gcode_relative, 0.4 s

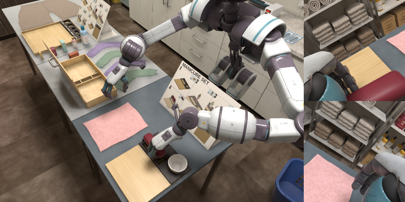R 732 -127 174, 0 0 -100, 100 0 0, 66, tips 21 15 153, 30 101 155, 6 101 155. L 719 245 88, 0 -10 -99, -100 2 0, 44, tips 22 -24 153, 30 -88 154, 6 -88 154. Base. Camera 1104 684 1064, -41 -54 -73, -82 57 3

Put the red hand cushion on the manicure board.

T1 G91 G1 X0.0 Y0.0 Z0.0 A0.0 B0.0 C0.0 S66.2
T2 G91 G1 X-1.2 Y3.5 Z-5.8 A0.0 B0.0 C1.5 S28.8
